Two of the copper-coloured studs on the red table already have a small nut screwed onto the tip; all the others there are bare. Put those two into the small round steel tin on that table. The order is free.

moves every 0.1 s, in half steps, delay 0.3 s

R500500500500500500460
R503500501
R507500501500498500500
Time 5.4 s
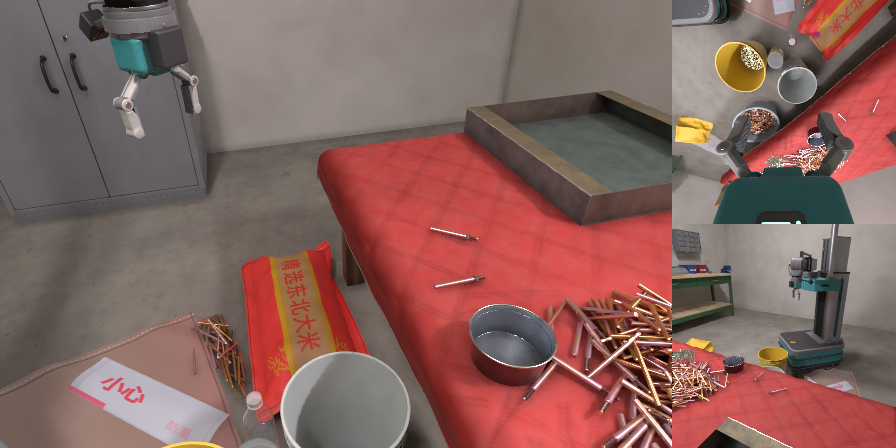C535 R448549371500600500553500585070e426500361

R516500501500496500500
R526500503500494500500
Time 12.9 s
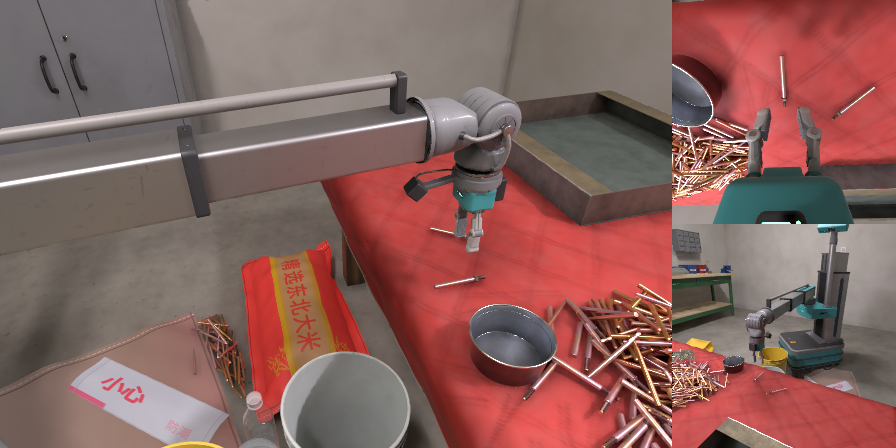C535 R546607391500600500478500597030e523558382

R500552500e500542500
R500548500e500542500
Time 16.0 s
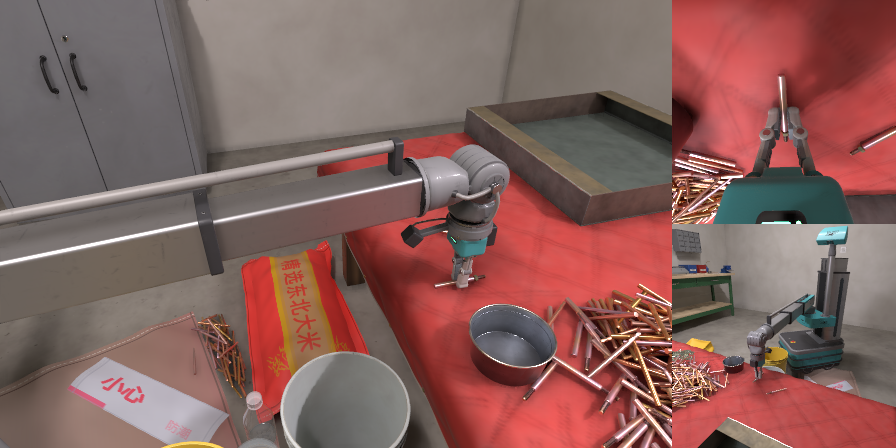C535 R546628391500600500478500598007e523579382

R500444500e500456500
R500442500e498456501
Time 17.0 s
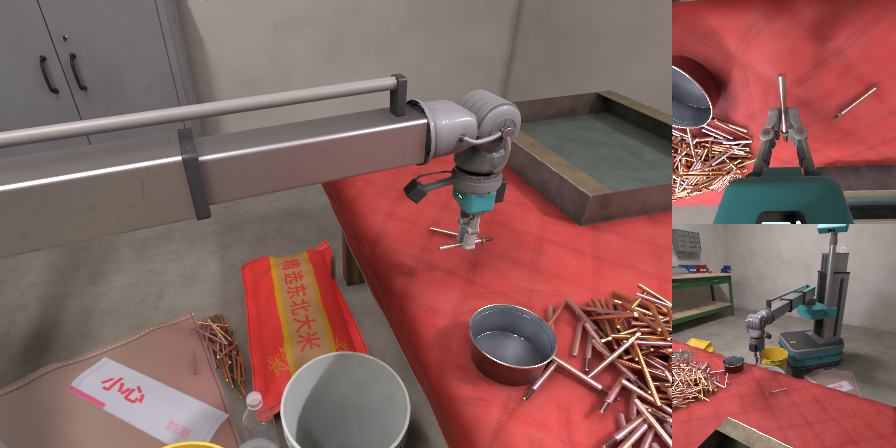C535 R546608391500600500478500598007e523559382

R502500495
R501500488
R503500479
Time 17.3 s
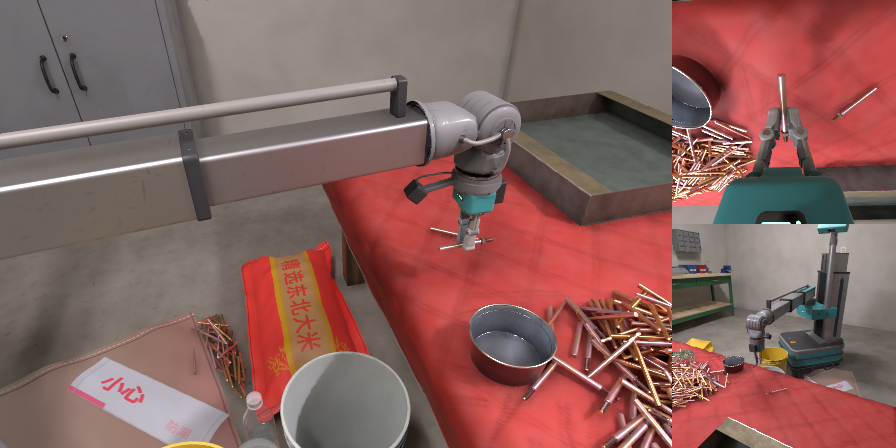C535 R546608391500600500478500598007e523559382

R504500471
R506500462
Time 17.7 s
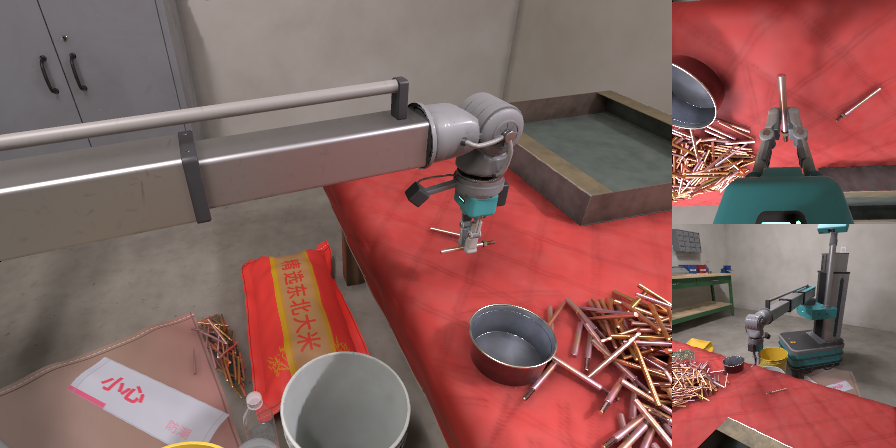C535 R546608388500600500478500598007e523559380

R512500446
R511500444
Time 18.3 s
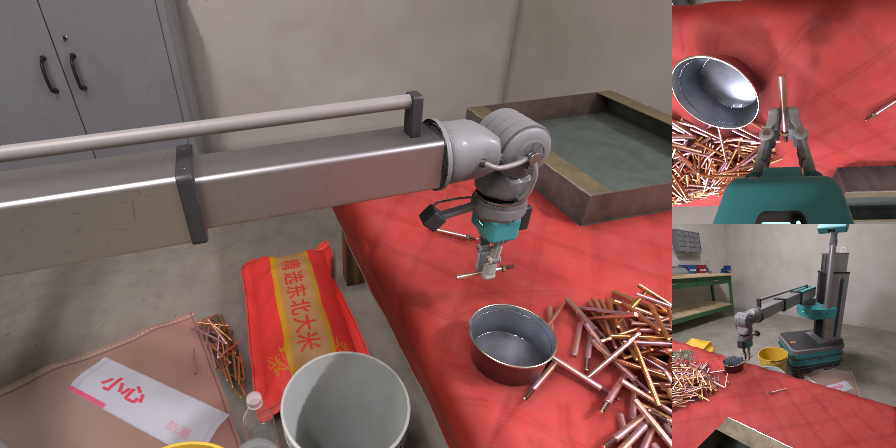C535 R549608372500600500478500598007e525559365

R507500455
R508500461
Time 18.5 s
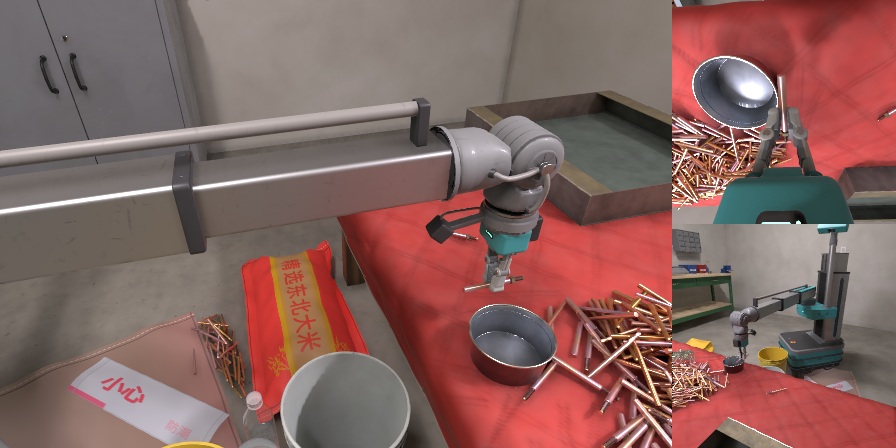C535 R550608367500600500478499597007e526559360

R507500468
R505500478
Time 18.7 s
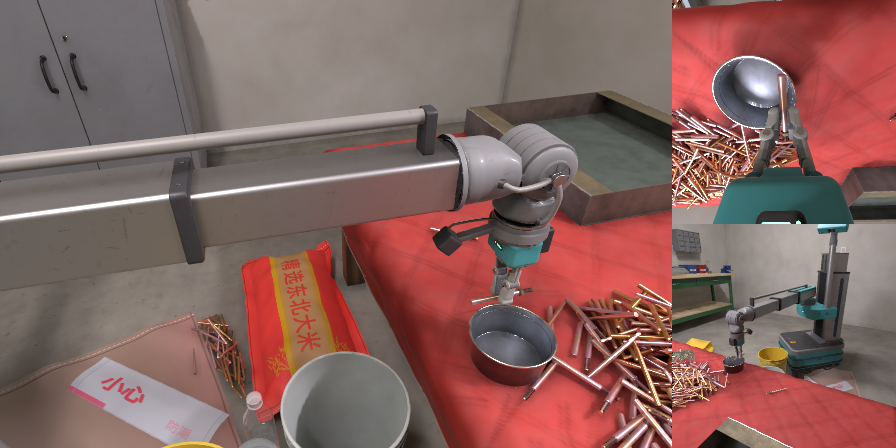C535 R551608361500600500478500597007e527559354

R502500486
R501500493
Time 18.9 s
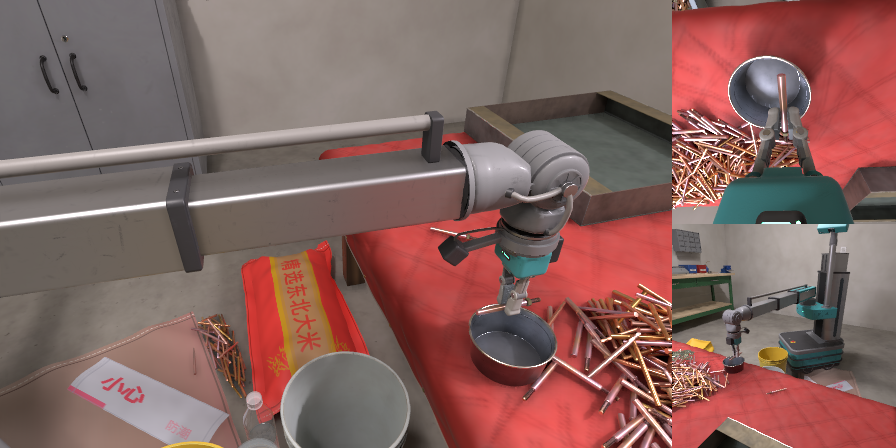C535 R552608356500600500478500598007e528559350

hold
hold
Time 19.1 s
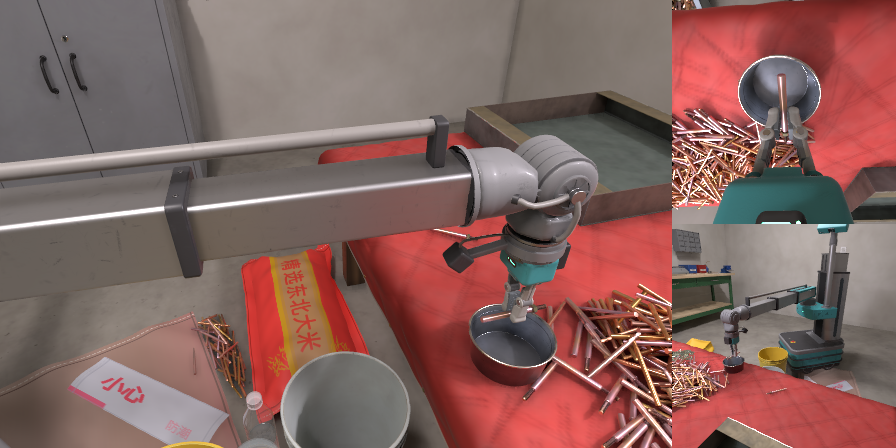C535 R553608353500600500478500597007e528559348

hold
R500510500e498510501
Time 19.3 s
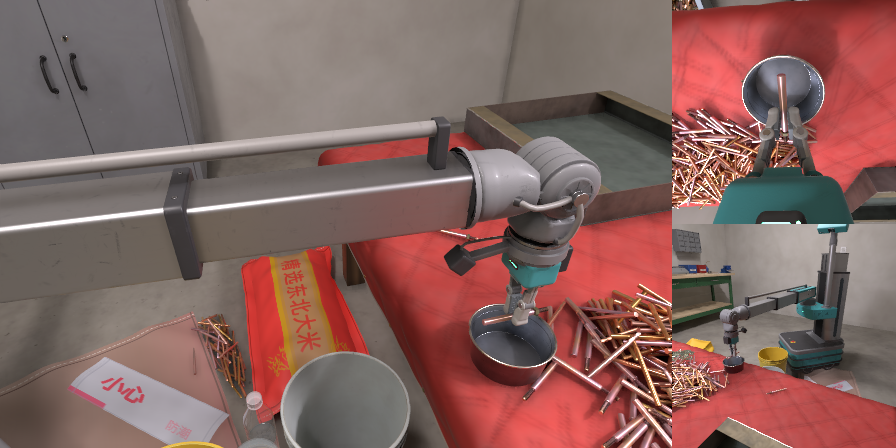C535 R553608352500600500478500597007e528559347

R500526500e498526501
R500542500e498538501
R500550500e498544501
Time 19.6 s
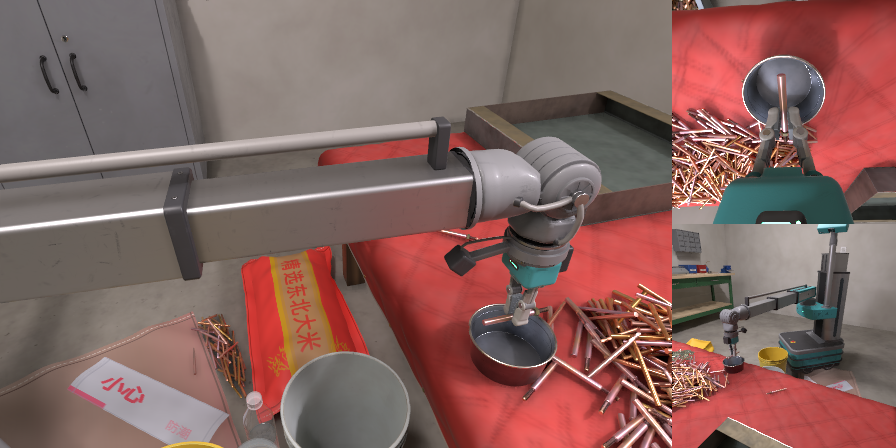C535 R553608352500600500478500598007e528559347

R500554500e498544501
R500552500e498542501
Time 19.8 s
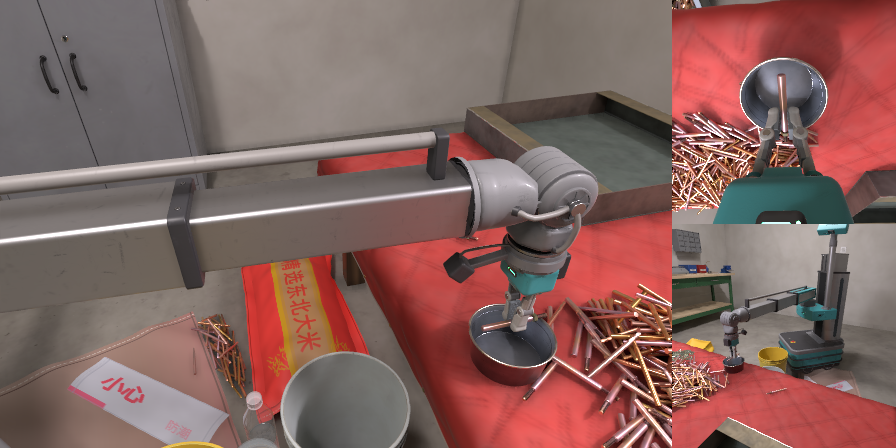C535 R553612352500600500478500598007e528562347

R500544500e498542501
R500530500e498530501
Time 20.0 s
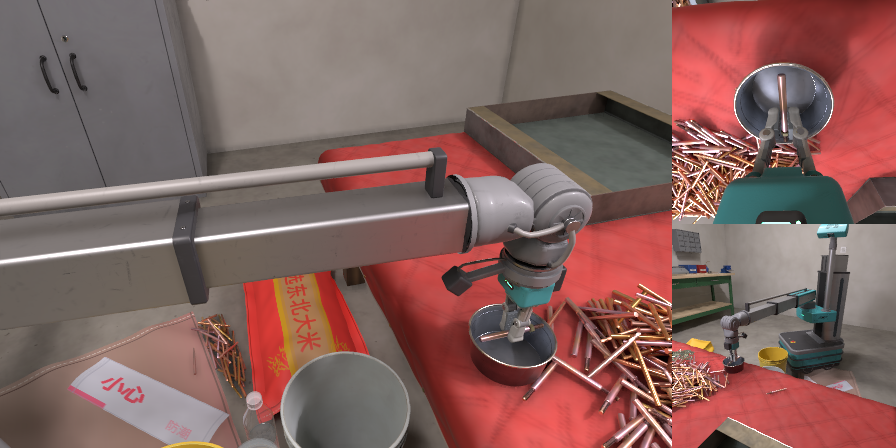C535 R553616352500600500478500598007e528567347

hold
hold
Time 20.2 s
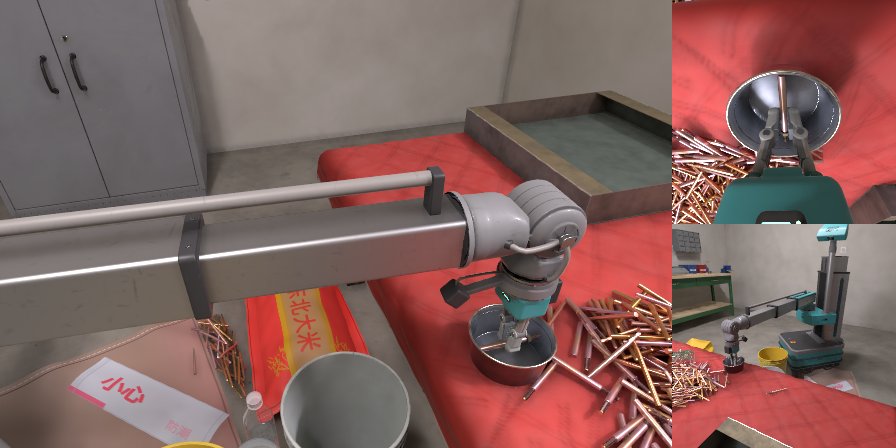C535 R553622352500600500478500598007e528572347

hold
hold
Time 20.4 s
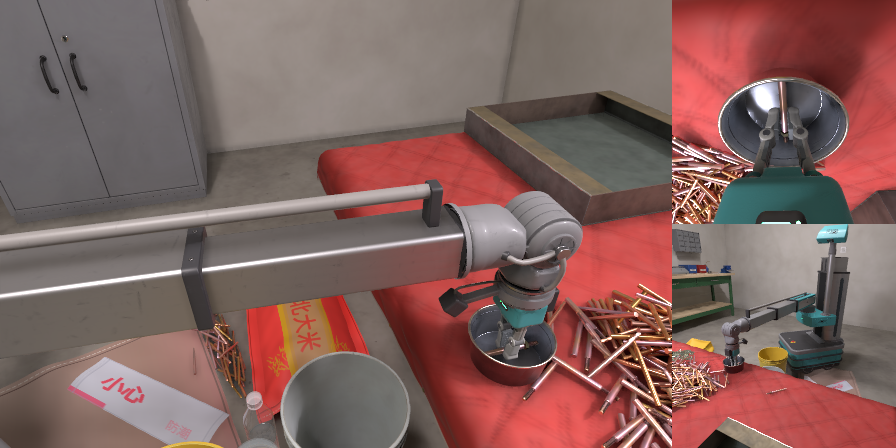C535 R553625352500600500478500598007e528576347

R500500500500500500523
hold
hold
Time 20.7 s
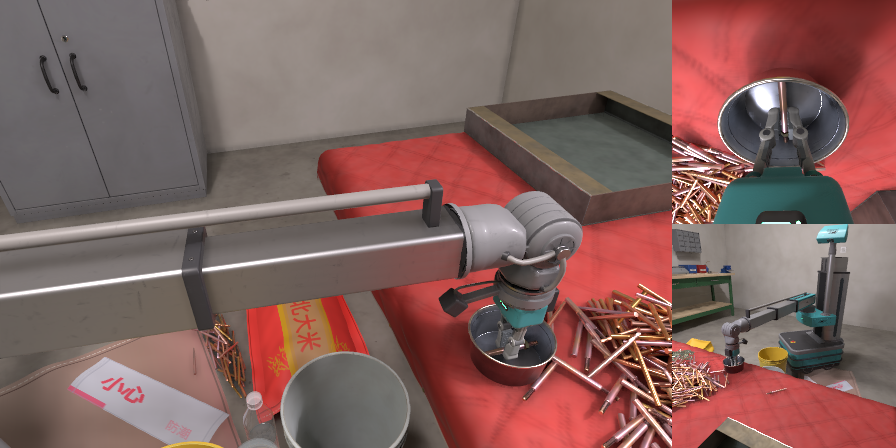C535 R553625352500600500478500598007e528576347

hold
hold
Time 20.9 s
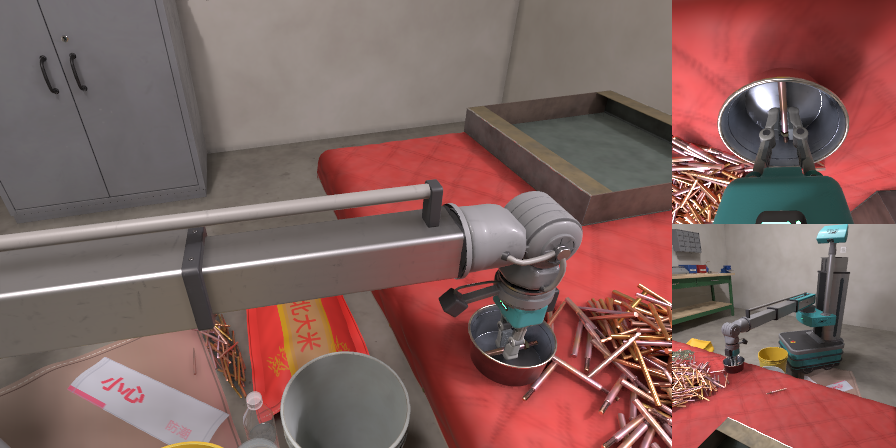C535 R553625352500600500478500598008e528576347

hold
hold
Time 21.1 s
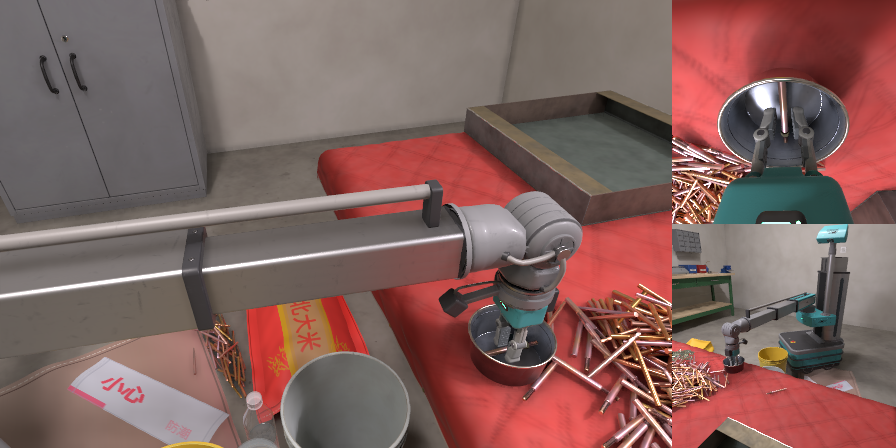C535 R553625352500600500478500598021e528576347

hold
R499494498
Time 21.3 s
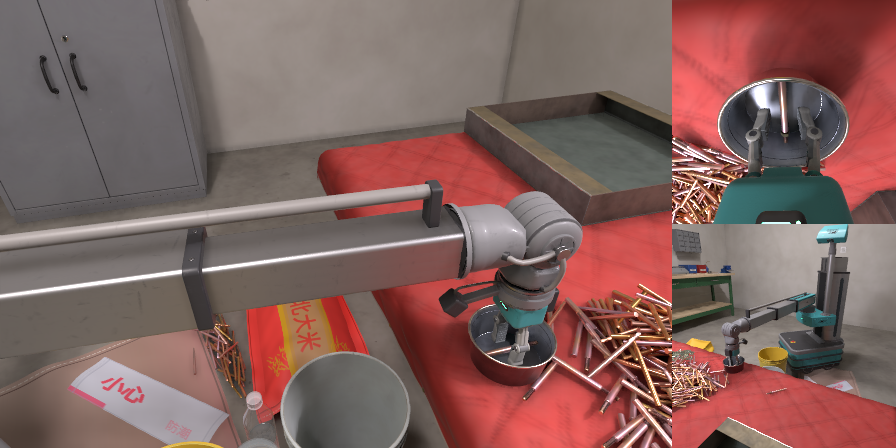C535 R553625352500600500478500598030e528576347

R499482498e498482501
R500464500e498468501
R500452500e499458503
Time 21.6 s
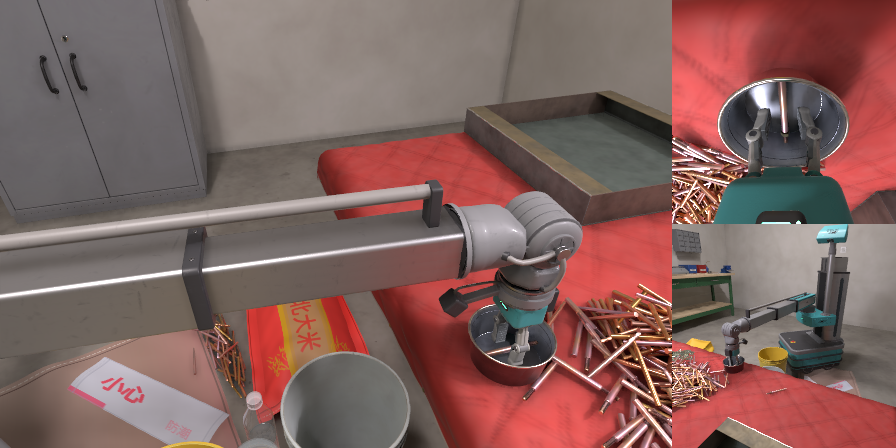C535 R553625352500600500478500598030e528576347

R500446500e498456501
R500448500e498456501
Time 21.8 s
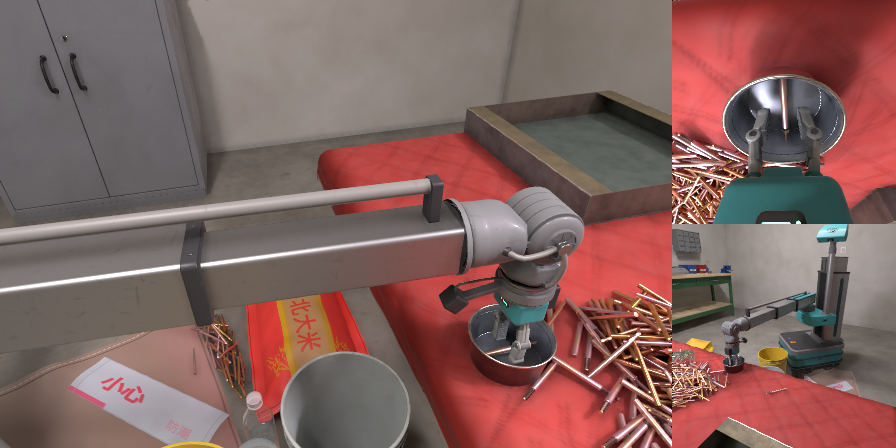C535 R553622351500600500478500598030e528574347

R500454500e498458501
R500470500e498470501
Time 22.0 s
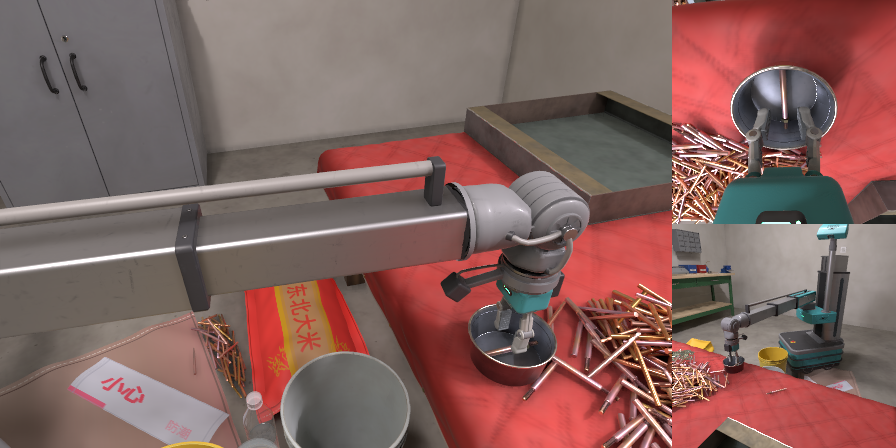C535 R553618352500600500478500598030e528570347

hold
hold
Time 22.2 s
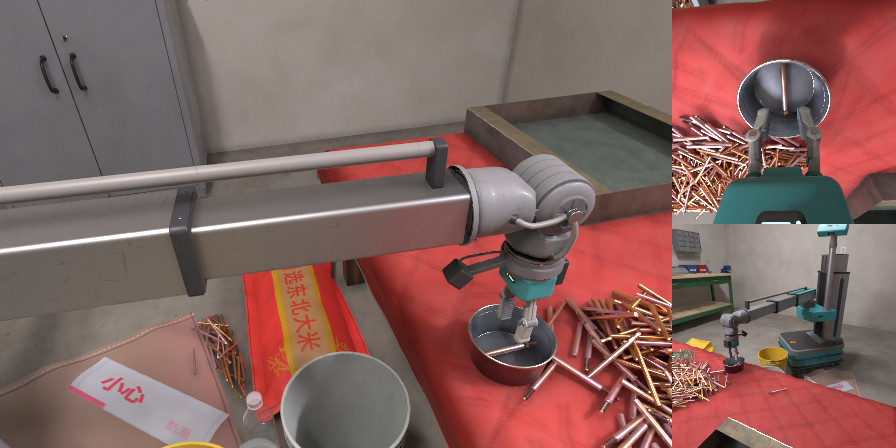C535 R553613352500600500478500598030e528564347

R500500500
hold
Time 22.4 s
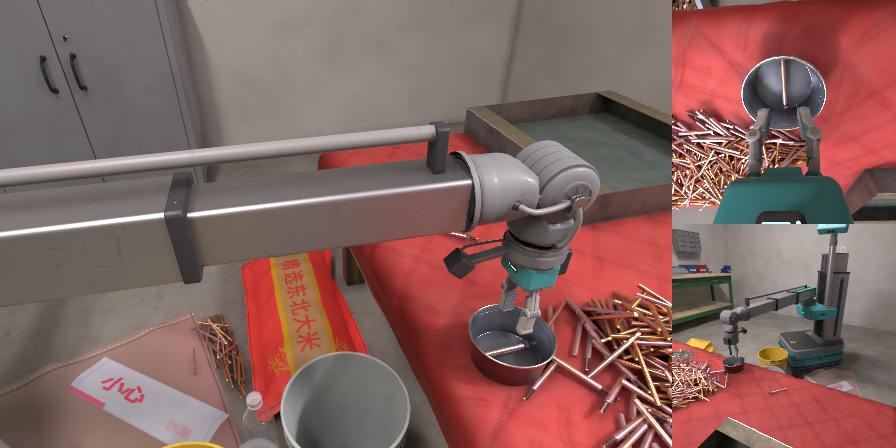C535 R553609352500600500478500598030e528561347

hold
R500498504
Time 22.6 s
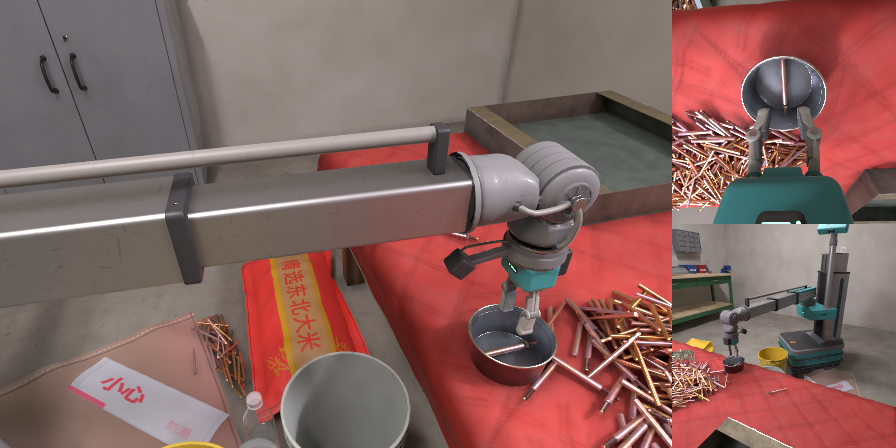C535 R553610352500600500478500598030e528561347

R498498510500502500500
R500500518500506500500
R499500525500508500500
R498500534500508500500
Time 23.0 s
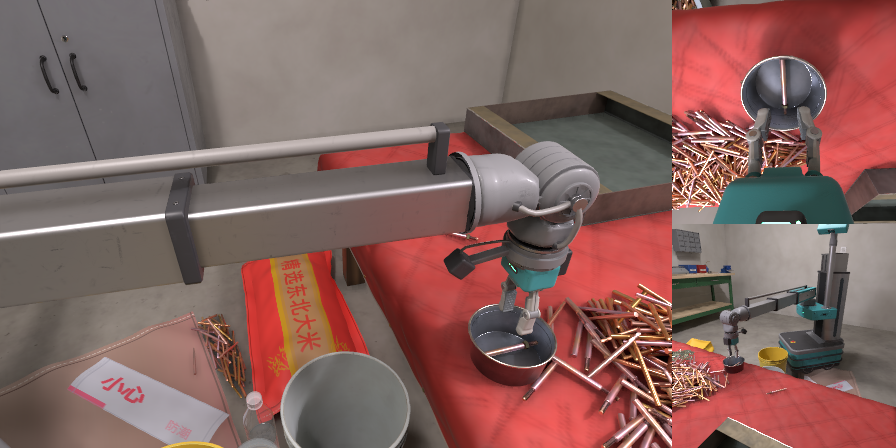C535 R553610352500600500478500598030e528561347

R499498540500510500500
R500498547500512500500
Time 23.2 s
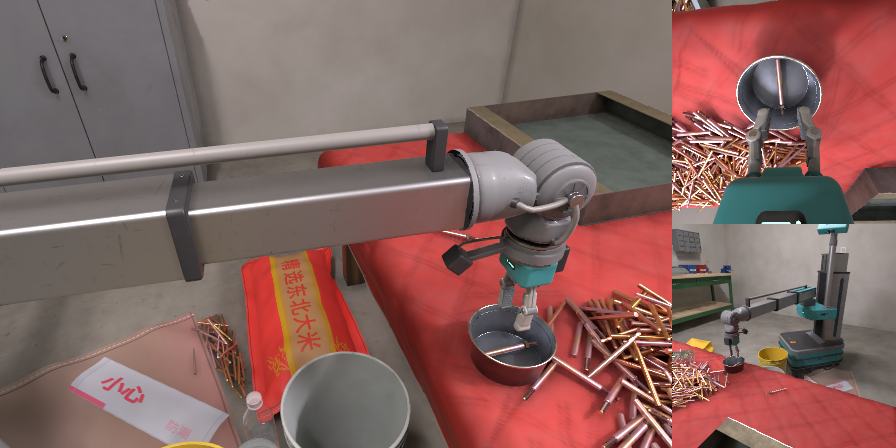C535 R553610354500600500480500598030e528561349

R499498549500514500500
R497500555500514500500
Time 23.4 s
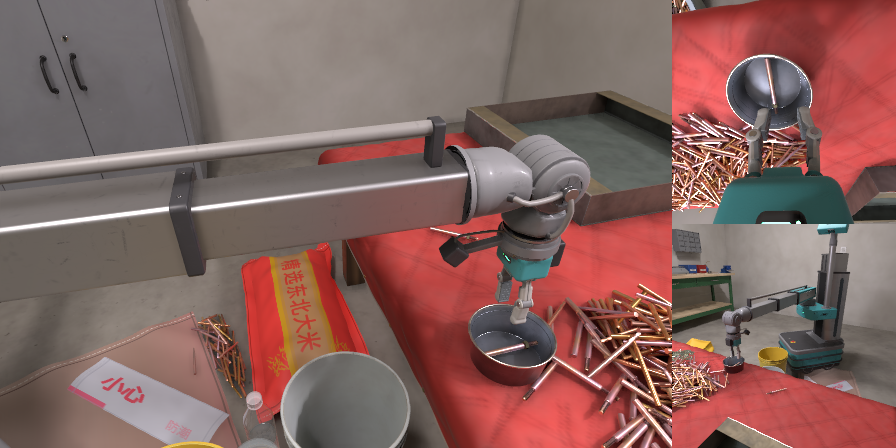C535 R553610356500600500482500598030e528561352

R498500561500516500500
R499500563500518500500
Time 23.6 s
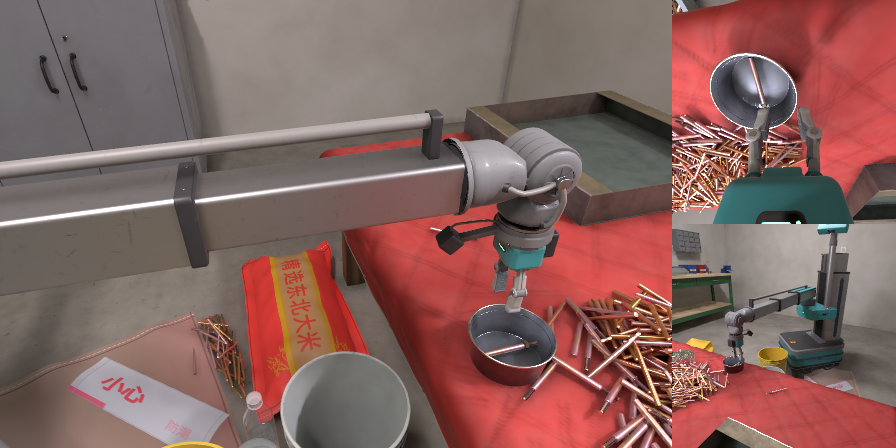C535 R553610362500600500488500599030e529561357

R499498567500518500500
R498500570500518500500
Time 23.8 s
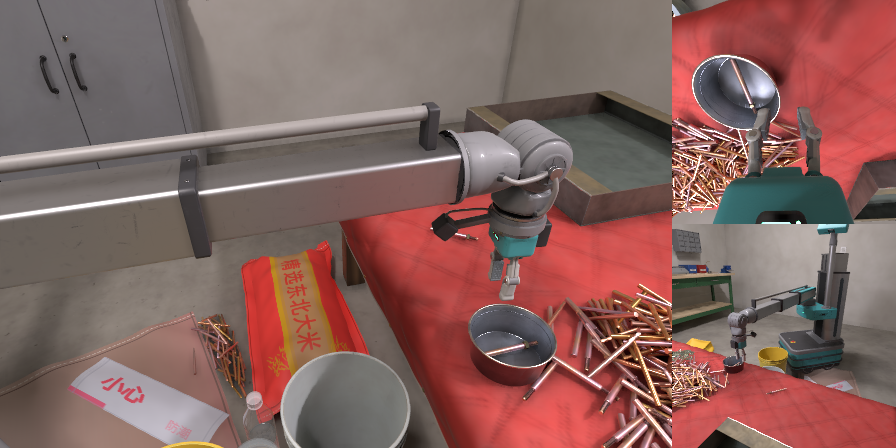C535 R553609367500600500492500600030e528561362

R497500568500518500500
R496500571500518500500
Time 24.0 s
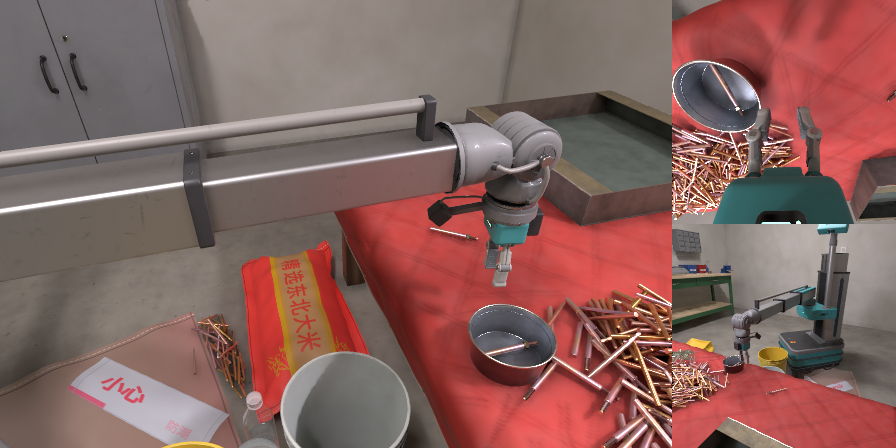C535 R553610375500600500500500600030e529561369

R493498570502518499500
R493498570502518499500
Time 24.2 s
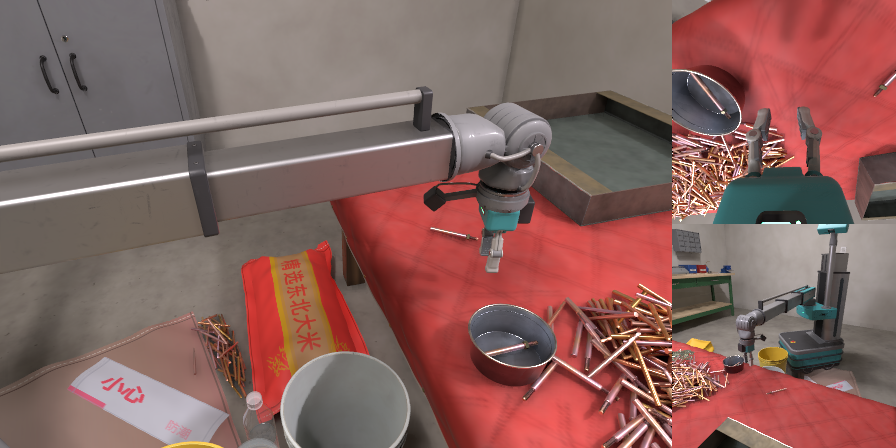C535 R553609383500600500507500600030e529561376

R496498566500518500500
R498500565500518500500
